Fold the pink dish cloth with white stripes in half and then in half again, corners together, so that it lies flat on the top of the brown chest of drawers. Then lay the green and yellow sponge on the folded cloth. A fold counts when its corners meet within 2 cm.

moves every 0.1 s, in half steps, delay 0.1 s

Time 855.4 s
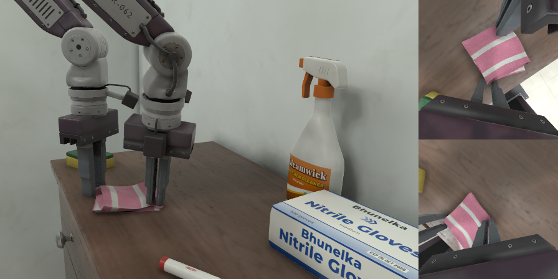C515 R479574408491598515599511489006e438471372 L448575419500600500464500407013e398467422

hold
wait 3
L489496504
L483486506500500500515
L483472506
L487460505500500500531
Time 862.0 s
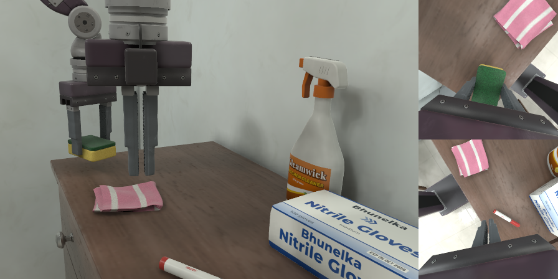C515 R481541358500600500598500522007e424448349 L440562449500600500433500426063e389457436

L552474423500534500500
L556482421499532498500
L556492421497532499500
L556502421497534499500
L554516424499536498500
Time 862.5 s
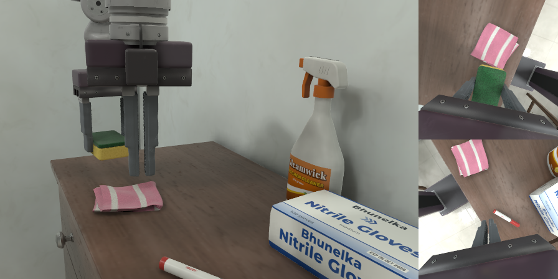C515 R482542358500600500598500522007e423448349 L454557428499600500414499450065e397465425

L550528428499534498500
L542540441499526498500
R496498501 L530548456497518499500
L519546476
L509538490499502496500
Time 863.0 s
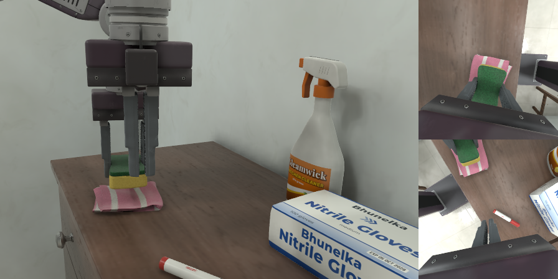C515 R482542358500600500598500522007e423448349 L466566412498600500404499472054e406482418

L501522497
hold
hold
hold
L499500503500500500530
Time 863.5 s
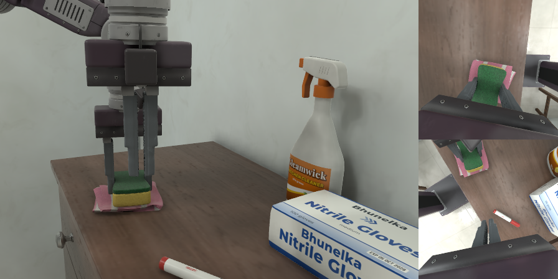C515 R481542358500600500598500522007e423448349 L467570412500600500404500472054e406483418

L498496501
L496478501
L496454501
L491432505
L485420512
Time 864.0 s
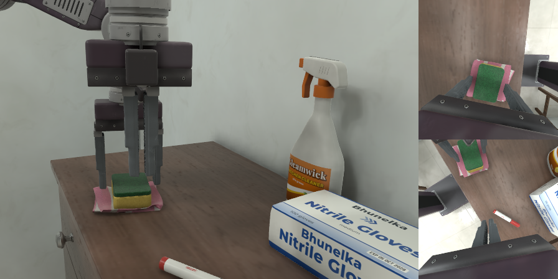C515 R482542358500600500598500522007e423448349 L467564412500600500404500472084e404479418

L470420528
L454430547
L443452558
L438474562
L444488555
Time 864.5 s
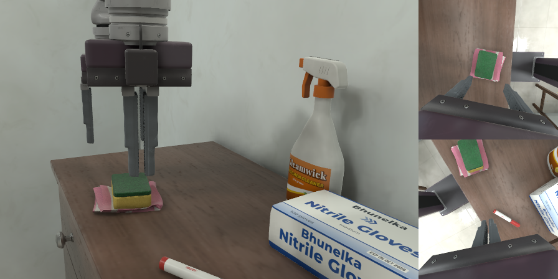C515 R481542358500600500598500522007e423448349 L457548422501600500404501472084e393461424

L457494544
L475498524
hold
hold
hold
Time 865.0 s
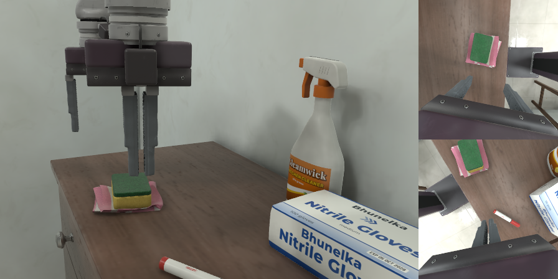C515 R481542358500600500598500522007e424448349 L450547430500600500404500472084e390457427

R496498501500500500540
R496498501500500500540
R498498501500500500540
R498498501500500500540
R497498499500500500540
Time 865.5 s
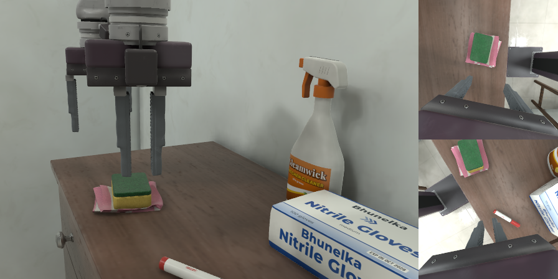C515 R481542358500600500598500522048e424448349 L450547430500600500404500472084e390457427

R496498500500500500536
hold
hold
R498498501
hold
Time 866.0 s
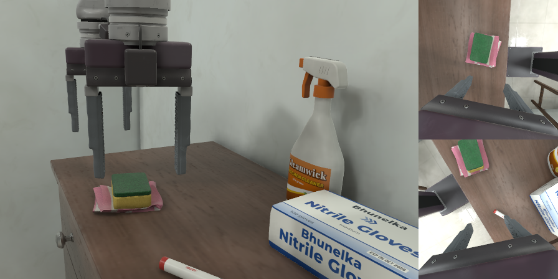C515 R481542358500600500598500522084e424448349 L450547430500600500404500472084e390457427

hold
hold
hold
hold
hold
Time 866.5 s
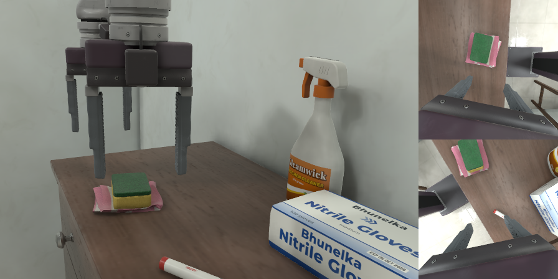C515 R481542358500600500598500522084e424448349 L450547430500600500404500472084e390457427

done
